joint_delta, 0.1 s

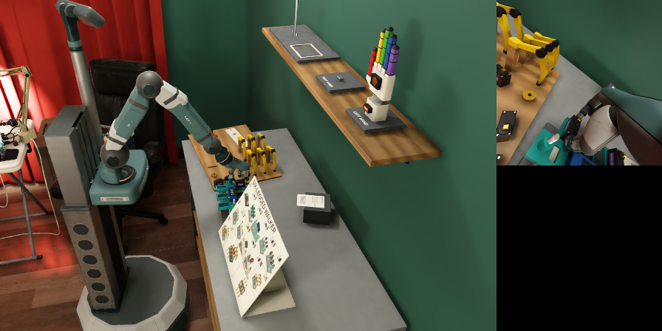R joints -5 25 124 -6 4, 564 65 89, 1 4 -100, 100 4 1, 21, tips 14 22 124, 15 72 125, 6 45 63. Torso joints 602. Base. Camera 549 -1461 1258, 3 81 -58, 100 -3 0

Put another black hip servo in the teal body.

R501500500500501503t500497500i500503500m500500500
